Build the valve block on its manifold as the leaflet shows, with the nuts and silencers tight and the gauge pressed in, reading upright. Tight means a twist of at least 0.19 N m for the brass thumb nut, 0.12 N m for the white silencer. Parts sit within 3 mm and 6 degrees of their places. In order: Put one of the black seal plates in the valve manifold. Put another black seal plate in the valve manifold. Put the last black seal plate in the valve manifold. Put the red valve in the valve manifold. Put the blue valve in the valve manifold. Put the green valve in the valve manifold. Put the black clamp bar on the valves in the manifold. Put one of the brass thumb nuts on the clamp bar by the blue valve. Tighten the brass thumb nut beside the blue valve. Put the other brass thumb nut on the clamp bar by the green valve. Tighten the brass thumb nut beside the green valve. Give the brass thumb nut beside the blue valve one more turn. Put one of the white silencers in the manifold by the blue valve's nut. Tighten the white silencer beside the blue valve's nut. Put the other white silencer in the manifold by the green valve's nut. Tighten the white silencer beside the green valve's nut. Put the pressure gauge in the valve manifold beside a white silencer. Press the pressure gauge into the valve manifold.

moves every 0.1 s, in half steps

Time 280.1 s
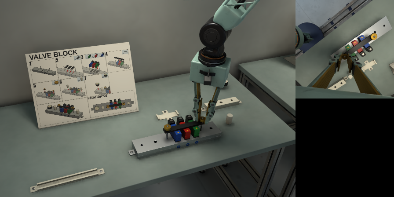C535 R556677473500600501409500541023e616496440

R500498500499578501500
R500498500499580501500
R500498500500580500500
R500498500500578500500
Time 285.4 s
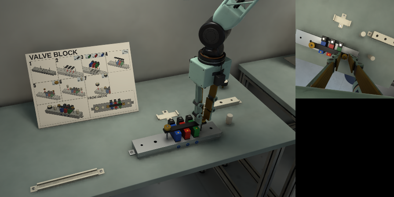C535 R556677473501600500585500553033e616497440

hold
R500500500500500500500
R500500500500500500467
hold
hold
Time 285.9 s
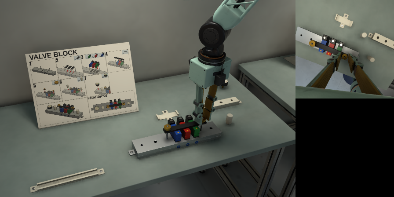C535 R556677473501600500582500557027e616496440

hold
hold
hold
R501500501500512500500
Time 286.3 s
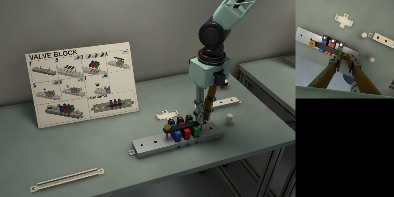C535 R556677473500600500583500556024e616497440

R501500501500542500500
R501500501500570500500
R501500501500582500500
R501500501500584500500
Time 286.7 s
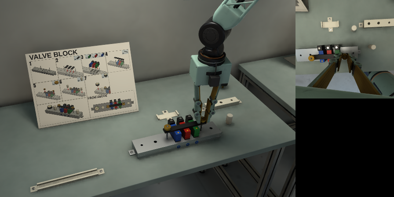C535 R556677473500600500600500507023e616497440

R501500501500582500500
R501500501500580500500
R501500501500580500500
R501500501500580500500
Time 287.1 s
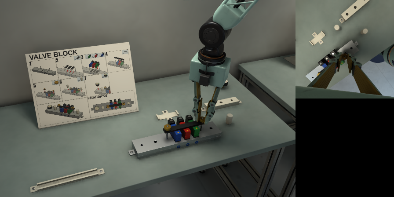C535 R556677473500600500586500449023e616497441

R501500501500580500500
R501500501500580500500
R501500501500582500500
R501500501500582500500
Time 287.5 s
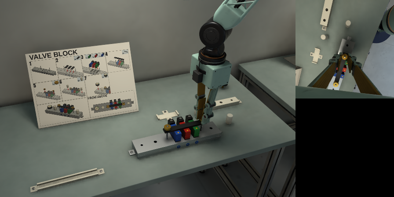C535 R556677473500600500548500412023e616496441

R501500501500580500500
R501500501500580500500
R500500500500582500500
R500500500500582500500
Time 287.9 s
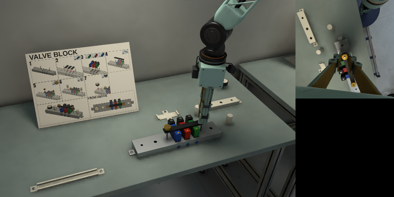C535 R556677473499600500482500402025e617496440

R500500500499582499500
R501500501499582499500
R499500501500580500500
R500500500500580500500
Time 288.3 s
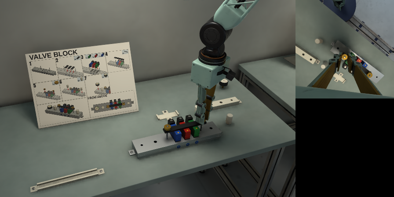C535 R556677473499600500429500430024e616496440

R500500500500578500500
R500500500500578500500
R501500501500580500500
R501500501500580500500
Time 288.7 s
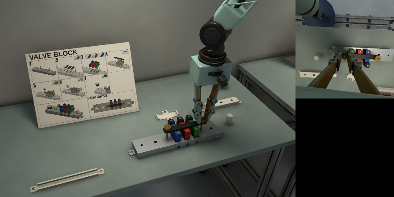C535 R556677473499600500401500483025e616496440

R500500500500580500500
R500500500500580500500
R500500500500580500500
R500500500500580500500
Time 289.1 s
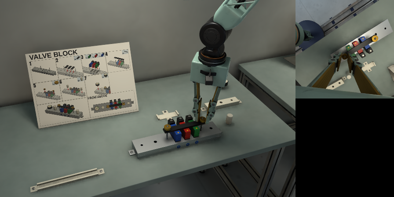C535 R556677473500600500409500542026e616496440

R500500500500580500500
R500500500500578500500
R500500500500578500500
R500500500500578500500
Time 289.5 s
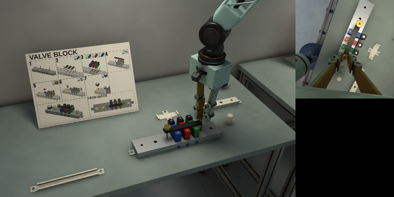C535 R556677473500600500443500582025e616496440

R500500500500580500500
R500500500500576500500
R500500500500550500500
hold
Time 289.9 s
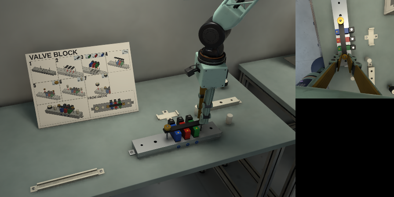C535 R556677473501600500492500600023e616497440

hold
hold
R500500500500534500500
R500500500500568500500
